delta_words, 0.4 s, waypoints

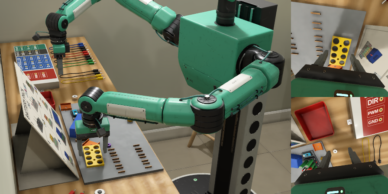R -345 781 1735, 0 100 0, -24 0 97, 58. L -156 875 1261, -2 100 9, -97 0 -25, 74. Camera 1767, 1 46 89, 100 -3 0

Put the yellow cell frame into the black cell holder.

R right 0 L right 2 down 13 near 3 tipaway 0 close 2
